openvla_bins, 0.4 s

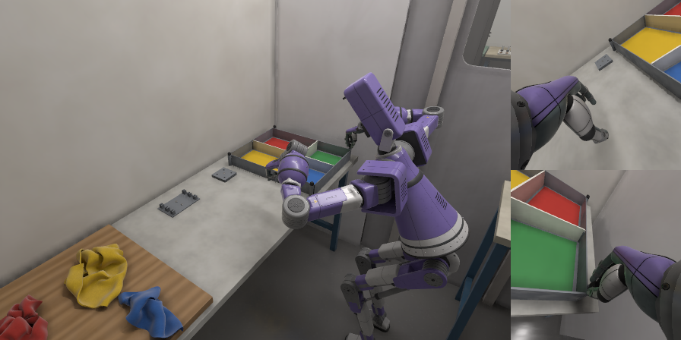R 562 -148 1869, 2 85 52, -49 -45 75, 12, tips 16 32 124, 21 59 126, 4 60 126, -12 53 122. L 94 50 1437, 2 85 52, 82 29 -50, 39, tips 15 -10 124, 15 -84 125, 6 -44 74, -10 -40 66. Base. Camera 1760, -2 -85 -52

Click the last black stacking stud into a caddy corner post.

127 130 130 128 128 128 0 128 132 127 128 126 127 128 128 128 128 128 128 128 128 128 128 128 128 104 128 128 128 128 128 128 128 128 128 128 128 128 128 128 128
